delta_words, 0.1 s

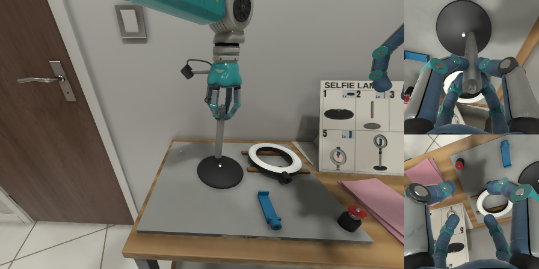R 267 31 176, 0 100 0, -41 0 91, 53, tips 0 -33 124, 33 0 123, 0 33 123, -33 0 123. L 51 136 362, -1 100 1, -83 -1 56, 16, tips 0 14 123, 13 0 122, 0 -15 123, -15 0 123. Base. Head 3 29. Camera 334, 0 48 88, 100 0 0

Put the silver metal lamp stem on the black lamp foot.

R right 0 open 1t500500500i500500500m500500500r500500500 L right 1 near 1 ccw 1 close 15t500489495i485500492m500517491r516500491 B500500500 E499500
